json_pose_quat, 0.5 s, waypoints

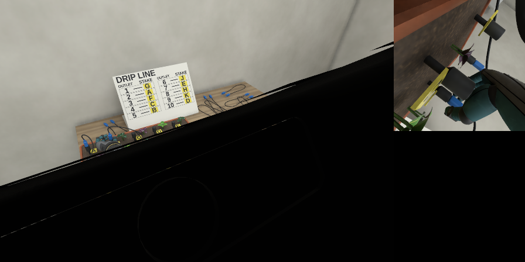R 741 240 970, 91 -36 -21, 37 93 -1, 21, tips 14 23 104, 18 57 105, 4 56 105. Base. Camera -13 176 1544, 71 -32 -63, -40 -91 0
{"arm": {"position": [0.741, 0.240, 0.970], "rotation": [0.616, 0.144, 0.765, -0.122], "gripper": 0.021, "thumb": [0.014, 0.023, 0.104], "index": [0.018, 0.057, 0.105], "middle": [0.004, 0.056, 0.105]}, "base": [0.000, 0.000, 0.000]}

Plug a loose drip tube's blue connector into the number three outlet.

{"arm": {"position": [0.730, 0.244, 0.986], "gripper": 0.022, "thumb": [0.013, 0.022, 0.104], "middle": [0.004, 0.057, 0.105]}}
